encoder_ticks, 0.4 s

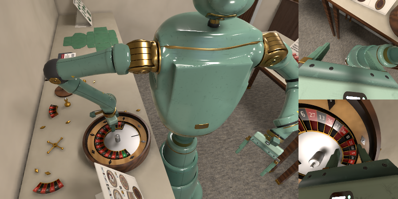R joints -45 79 -62 118 150 48 -25, -109 -396 897, -11 -4 -99, -92 -36 12, 54. L joints -18 58 -20 132 72 -55 -13, 267 194 1026, 27 -58 -77, -90 -43 0, 110. Torso joints 529. Base. Camera 600 -306 1754, -72 13 -68, 15 99 3
1540,2944,1348,3396,3753,2594,1761,54,1841,2709,1822,3547,2871,1419,1901,110,529,0,0,2048

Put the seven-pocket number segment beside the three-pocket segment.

1521,2988,1344,3448,3724,2617,1789,56,1841,2709,1822,3547,2872,1418,1901,110,529,0,0,2048
